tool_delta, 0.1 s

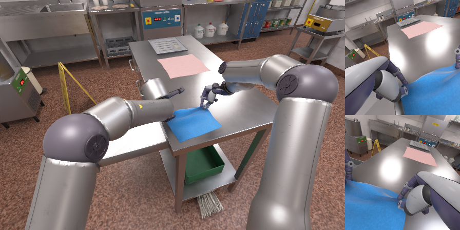R 151 529 618, -31 94 -12, -23 5 97, 0, tips 17 43 135, 23 58 136, 5 32 79, -11 28 71. L -22 526 567, 30 95 6, 40 -7 -91, 0, tips 17 -40 136, 23 -56 136, 6 -32 79, -11 -28 70. Camera 1449, 0 69 73, 100 0 0

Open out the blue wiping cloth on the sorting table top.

R497508502500500500500t501511496i499491496m500500499r500500500 L498492503499500500500t501488496i499511495m500500500r500500500
